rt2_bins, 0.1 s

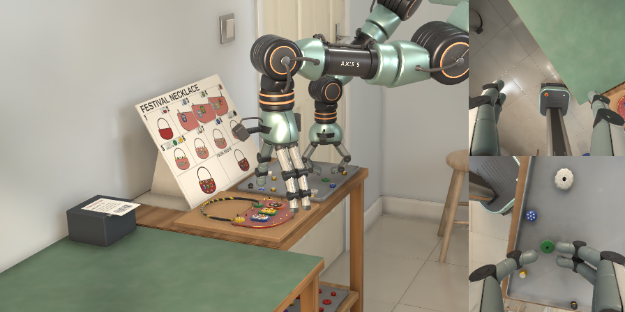R 164 -473 24, 0 0 -100, 84 -55 0, 24, tips 0 -21 129, 12 20 131, -12 20 131. L 614 135 243, 0 0 -100, 0 -100 0, 126, tips 0 75 145, 12 -74 147, -12 -74 147. Base. Camera 1195 1283 699, -38 -88 -29, -91 41 -4

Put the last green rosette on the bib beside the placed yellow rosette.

0 128 128 126 128 128 128 207 128 128 128 128 128 128 128 128 128 128 128 128 128 128 128 0 128 128 128 128 128 128 128 128 128 128 128 128
